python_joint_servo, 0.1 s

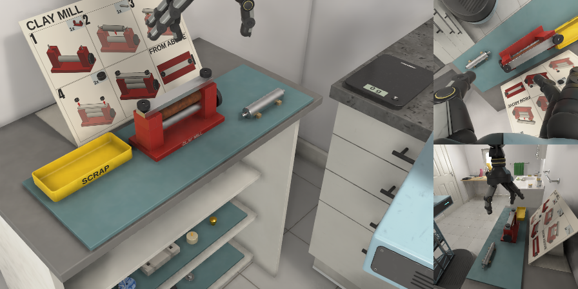R joints 19 20 15 107 -6 54 -46, 660 -73 258, 0 0 -100, 71 71 0, 124, tips 0 -76 176, 30 125 157, 0 71 178, -30 125 157. Torso joints 530. Camera 101 723 736, 44 -64 -63, -82 -57 1
arm.servo_j([0.335, 0.353, 0.260, 1.867, -0.107, 0.936, -0.811])
arm.gripper.move(0.124)
arm.move_thumb(0.000, -0.076, 0.176)
arm.move_index(0.030, 0.125, 0.157)
arm.move_middle(0.000, 0.071, 0.178)
arm.move_ring(-0.030, 0.125, 0.157)
torso.move(0.530)

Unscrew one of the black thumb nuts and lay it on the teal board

arm.servo_j([0.268, 0.362, 0.175, 1.867, -0.074, 0.919, -0.443])
arm.gripper.move(0.109)
arm.move_thumb(0.000, -0.070, 0.176)
arm.move_middle(0.000, 0.060, 0.178)
